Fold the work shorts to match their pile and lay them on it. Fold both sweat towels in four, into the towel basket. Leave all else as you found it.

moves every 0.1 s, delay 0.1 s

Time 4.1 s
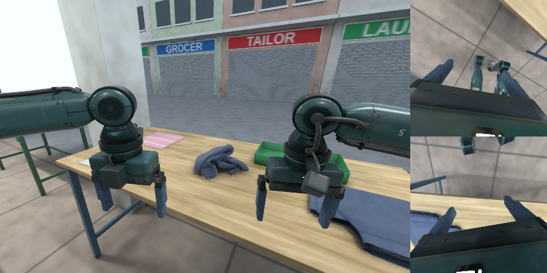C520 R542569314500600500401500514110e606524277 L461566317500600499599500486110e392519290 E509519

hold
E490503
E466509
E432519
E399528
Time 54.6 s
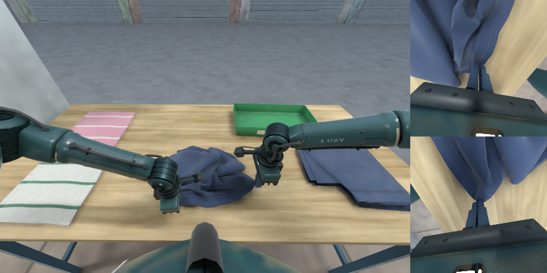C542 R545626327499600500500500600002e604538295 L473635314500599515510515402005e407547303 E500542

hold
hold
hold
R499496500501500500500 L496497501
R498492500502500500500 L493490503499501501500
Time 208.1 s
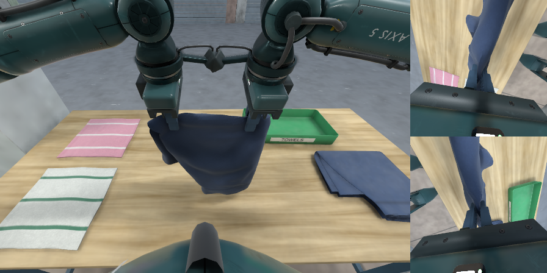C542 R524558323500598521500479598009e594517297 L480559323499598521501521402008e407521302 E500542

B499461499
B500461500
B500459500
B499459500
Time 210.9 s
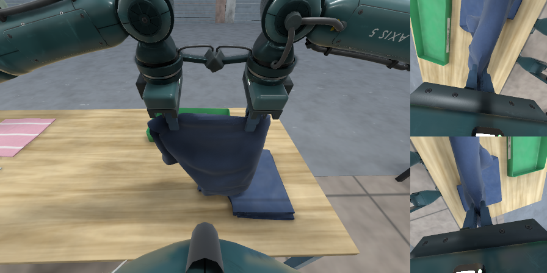C542 R524558323500598521500479598009e594517297 L480559323499598521501521402008e407521302 E500542

B499471500
B500472499
B500473499
B500475500
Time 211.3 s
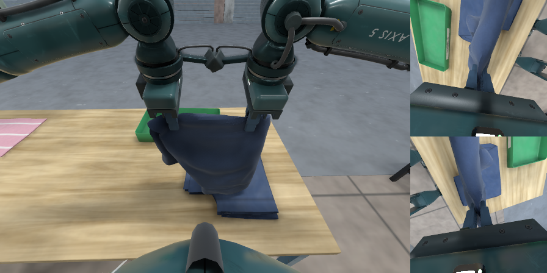C542 R524558323500598521500479598009e595517297 L480559323500598521501521402008e407521301 E500542

B499477500
B499478500
B500479500
B500481500
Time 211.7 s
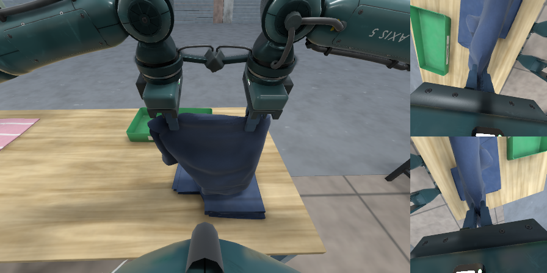C542 R524558323500598521500479598009e595517297 L480559323499598521501521402008e408521302 E500542

B500483500
B500485500
B500486500
B499488500
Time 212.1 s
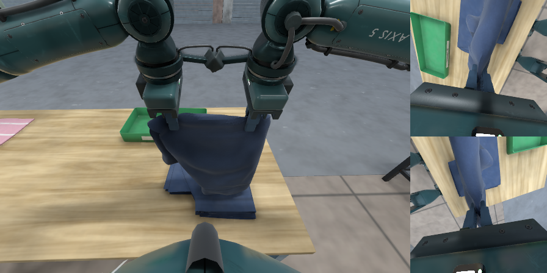C542 R524558323500598521500479598009e595517297 L480559323499598521501521402008e408521302 E500542

B499489500
B500491500
B500493500
B500495500
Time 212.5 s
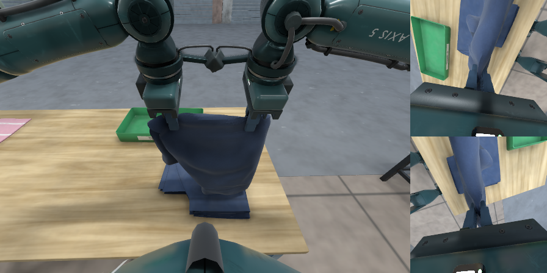C542 R524558323500598521500479598009e595517297 L480559323499598521501521402008e408521302 E500542

hold
hold
hold
hold
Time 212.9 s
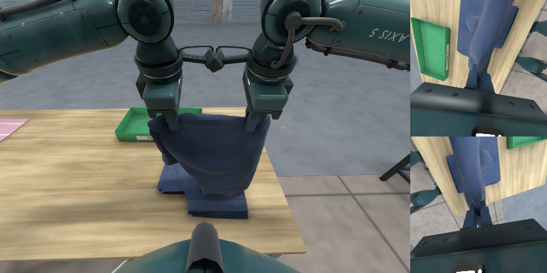C542 R524558323500598521500479598009e596517297 L480559323499598521501521402008e409521302 E500542

hold
hold
R500500500 L500500500
hold
hold
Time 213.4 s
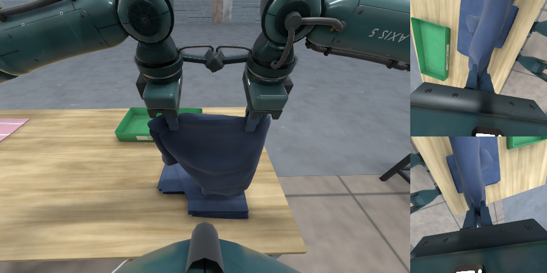C542 R524558323500598521500479598009e596517297 L480559323499598521501521402008e409521302 E500542

hold
hold
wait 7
R500501495 L499501495
R499502490501500500500 L499502490501500500500
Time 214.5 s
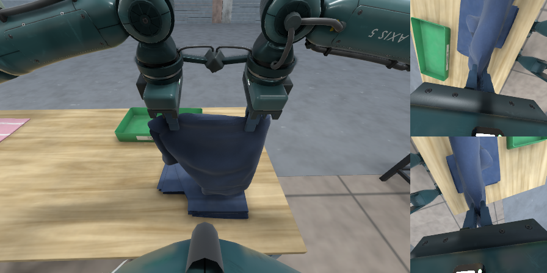C542 R524559323500598521500479598009e596517297 L480559323499598521501521402008e409521302 E500542

R499504485 L498504485
R498505482502499500500 L498505481501500500500
R498507481 L498506480501500500500
R499508482501500500500 L498507482502500500500
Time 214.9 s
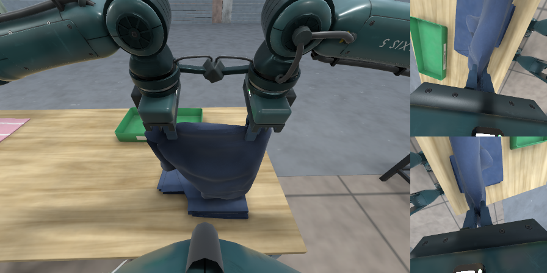C542 R523561317500597523499477597009e597517296 L480561316500597522501523403008e407522301 E500542

R499510488 L498510488
R499514494 L499514494500500500500
R499518499 L499518499499500500500
R500520503 L500520503
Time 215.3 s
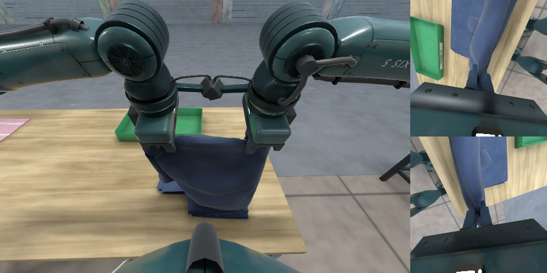C542 R523566313500597523500477597009e597519296 L479566312500597524501524403008e406524301 E500542

R500521505499499500500 L500521505499500500500
R500521505 L500521506
R500521506499500500500 L500521506
R500521506 L500521506499500500500
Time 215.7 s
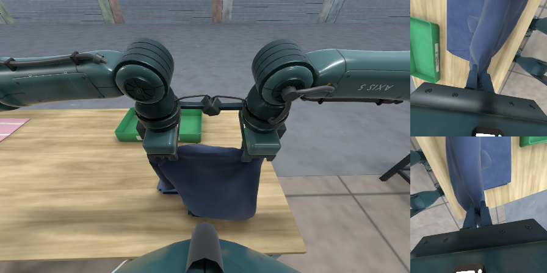C542 R522575314500598522499478597009e597524298 L479575314500598522501522403008e405529302 E500542

R500521506499500500500 L500521506
R500520507 L500520507
R500517509499500500500e498506502 L499518509499500500500
R500515512498500500500 L500515512498500500500
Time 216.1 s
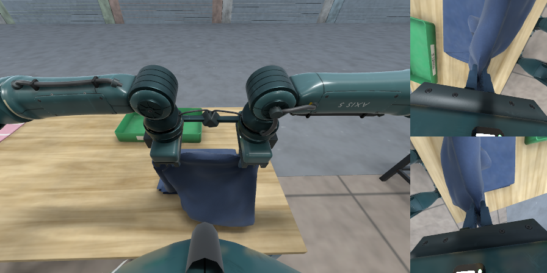C542 R523584317500598521499479598009e597529299 L479584317500598521501521402008e405534302 E500542

R500512515498500500500 L500513516498500500500
R500511518497500500500 L500511518497500500500
R500510519497500500500 L500509519497500499500e502504501
R500509520497500500500 L500509519497500499500e502501501
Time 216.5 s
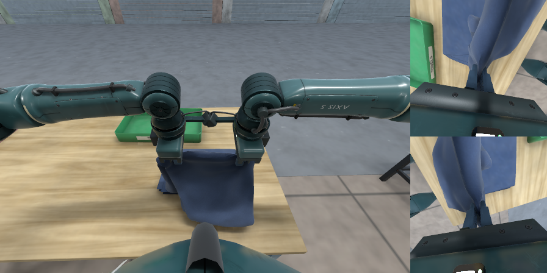C542 R522589324500599517499483599009e596532300 L479589324500599516501516401008e406538303 E500542

R500509519497500500500 L500509519497500500500e503504502
R500509519497500500500 L500509520497500500500e506505503
R499509520498500500500 L500509520498500500500
R499510520498500500500 L500509520498500500500
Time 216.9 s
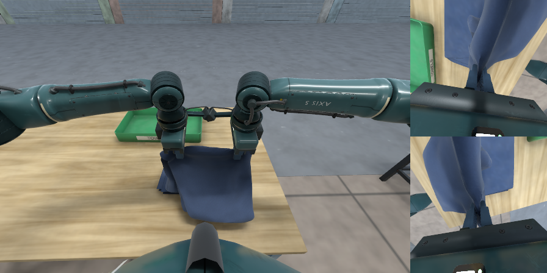C542 R523593332500599512499488599009e594534302 L479593332500599512501512401008e408539304 E500542

R499509520497500500500 L500509519497500500500
R500509520497500500500 L499510519497500500500
R500510519497500500500 L500510519497500500500
R500511518497500500500 L500511519497500500500
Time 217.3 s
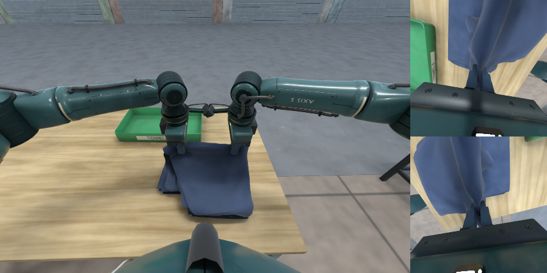C542 R522597341500600507499493600009e590537304 L479597340500600507501507400008e411541305 E500542

R500512517497500500500 L500512517497500500500
R500514516496500500500 L500514515496500500500
R500515515496500500500 L500515514496500500500
R500516514496500500500 L500516514496500500500
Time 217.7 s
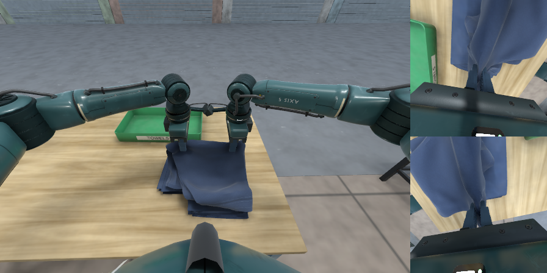C542 R522603348500600502499498600009e585540306 L479603347500600501501501400008e415544307 E500542

R499517513495500500500 L500516514496500500500
R499517514495500500500 L500517513495500500500
R500517514496500500500 L500517513495500500500
R500516513496500500500 L500516514496500500500
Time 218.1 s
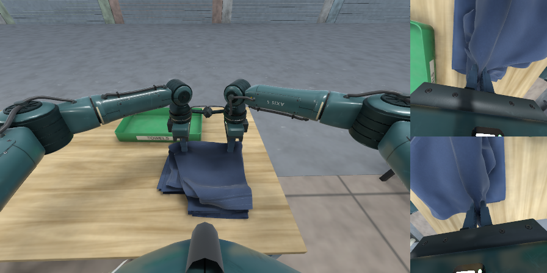C542 R522610353500600494499506600009e579544308 L479610353500600494501494400007e421548308 E500542

R500516513495500500500 L500516513496500500500
R499516513495500500500 L500516513496500500500
R499513511497500500500 L500513511496500500500
R500509508498500500500 L500509508497500500500
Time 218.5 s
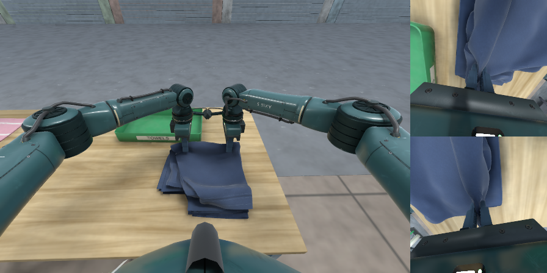C542 R522617359500599487499513599009e571549310 L479617359500599488501488401007e429552309 E500542

R500504505 L500504504
R500502502
hold
hold
R500502501 L500503501
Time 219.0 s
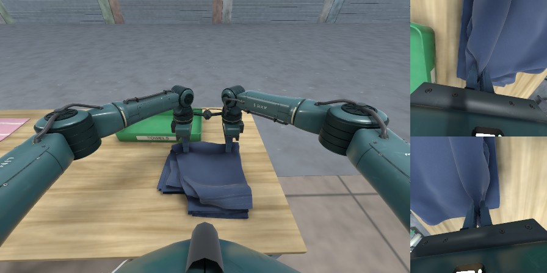C542 R522619361500599486499514599009e568550310 L479619360500599486501486401007e433553310 E500542

R500505502499500500500 L500505503499500500500
R500508504498500499500 L500508504
R500510505498501499500 L501510505498500500500
R500511505498501500500 L500512506498500500500
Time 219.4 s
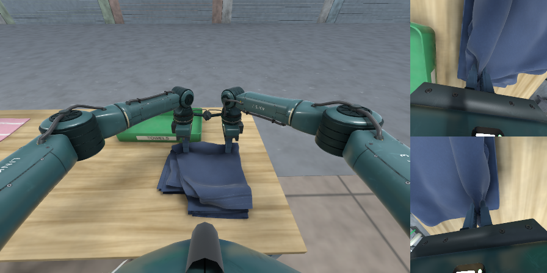C542 R522621361500599485499515599009e565552310 L479621361500599485501485401007e435554310 E500542

R500512505499500500510 L500511505498500500510
R500508505500500500504 L500508505500500500506
R501504505501500500519 L500504504501500500517
R500500506503500500500 L500500506503501500500
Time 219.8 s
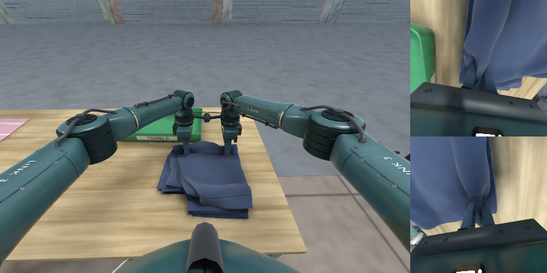C542 R522625363500599483500517599014e560554310 L479625363501599483501483401018e441557310 E500542

R500499508504500500521 L500498508504501500520
R500496510505500500500 L500497510506500500500
R499494511507500500500 L500495511507500500500
R499493511508500500500 L500493512507500500500e495491501
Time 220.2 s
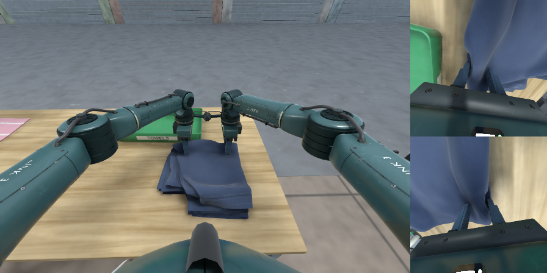C542 R522624366500599488500512599040e560554310 L479625366500599488500488401040e441556310 E500542

R500492511507500500500 L500491512507500500500
R501491512507500500500 L500491512507500500500
R500491511507500500500 L500492511507500500500
R500493509505500500500 L500493509506499500500
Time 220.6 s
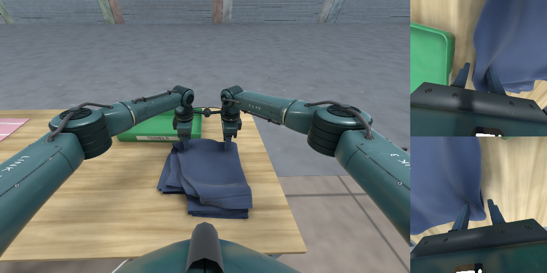C542 R522621371500600499500501600040e563551311 L479621371500600499500499400040e439553310 E500542

R500496506504500500500 L500495506504500500500
R500498504 L500497504502500500500
hold
L500500500
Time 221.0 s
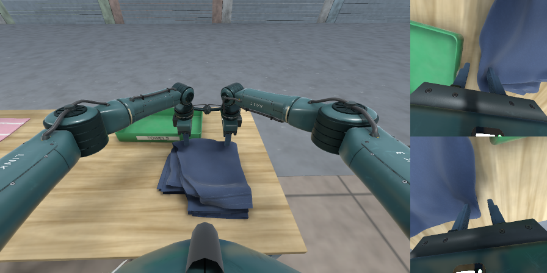C542 R522619374500600505500495600040e564550311 L479619374500600505500505400040e437552310 E500542

hold
R500498500 L499499499
R501491499501500500500 L499491499501500500500
R503481498 L497481498
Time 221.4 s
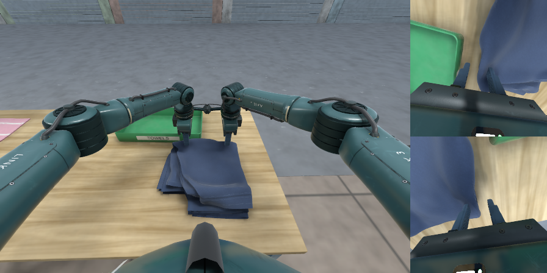C542 R522618374500600505500495600040e564550311 L479619374500600505501505400040e437552310 E500542

R508471495502499501500 L493471495502500500500
R511467492503499501500 L488467492503500500500
R517471486501501500500 L482470485501499499500
R522477479499502500500 L476477479499497498500
